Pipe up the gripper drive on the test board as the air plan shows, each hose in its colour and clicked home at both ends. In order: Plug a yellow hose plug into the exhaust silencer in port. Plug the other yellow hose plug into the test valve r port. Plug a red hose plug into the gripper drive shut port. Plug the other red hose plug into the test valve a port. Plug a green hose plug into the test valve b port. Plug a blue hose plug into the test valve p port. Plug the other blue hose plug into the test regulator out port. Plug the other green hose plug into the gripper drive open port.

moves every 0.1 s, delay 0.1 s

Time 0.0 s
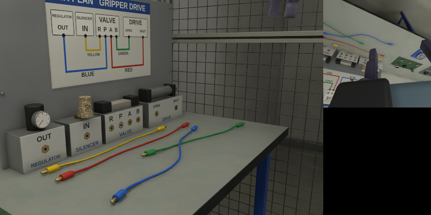C512 R558487404493599508498508400072e578431319

hold
B500497500
B500488500
B500476500
B500464500
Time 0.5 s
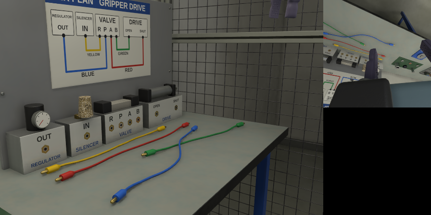C512 R560487406493599508498508400072e579431320

B500455500
B500448500
B500442500
B500438499
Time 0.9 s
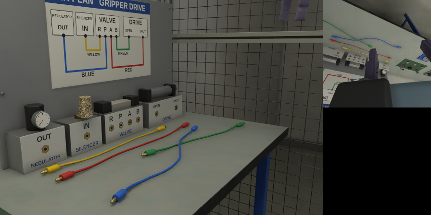C512 R574487426493599508498508400072e594431341

B500437499
B500439500
B500442500
B500447500
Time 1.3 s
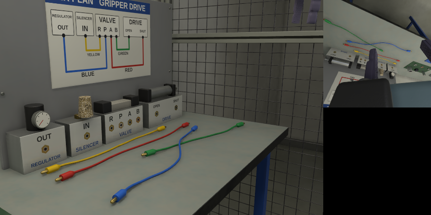C512 R588487445493599508498508400072e606431358

B500455500
B500465500
B500475500
B500487500
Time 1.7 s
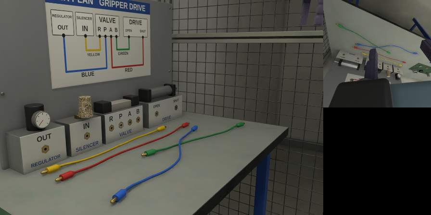C512 R599487460493599508498508400072e618431374

hold
hold
hold
hold
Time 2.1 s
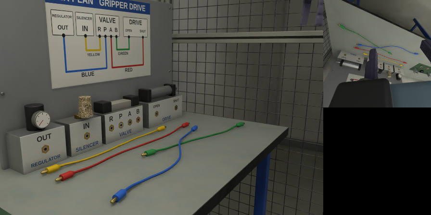C512 R600487461493599508498508400072e620431376

hold
hold
R495501499500497500460
R489502497500493499460
R482503495500488498460
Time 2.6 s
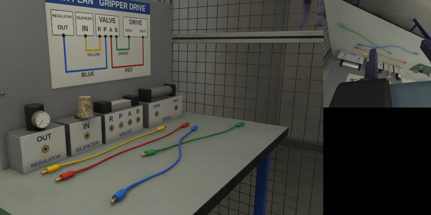C512 R599487461493599508500508400071e620431376

R476504494500484497466
R473506493499482497500
R471507493499481497520
R470508493500481497500
